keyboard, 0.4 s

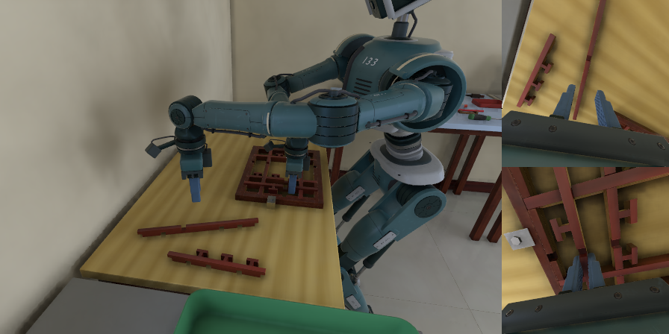R 131 529 777, -1 100 0, 16 0 99, 11. L -136 423 603, 0 100 0, -14 0 99, 35. Base. Camera 548, 0 50 86, 100 0 0

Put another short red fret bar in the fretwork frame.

R> f6 x11
